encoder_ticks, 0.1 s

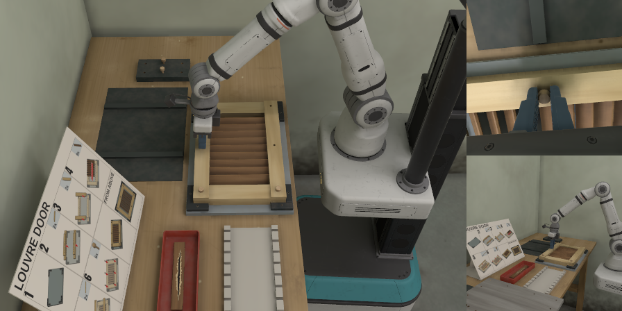R joints -14 17 115 -1 45 12, 513 111 50, 6 0 -100, 5 -100 0, 13. Torso joints 380. Base. Camera 374 1135 1175, 3 -66 -75, -100 -5 0
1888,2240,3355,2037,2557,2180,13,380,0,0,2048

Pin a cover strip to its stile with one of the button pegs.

1887,2239,3356,2031,2555,2185,0,380,0,0,2048
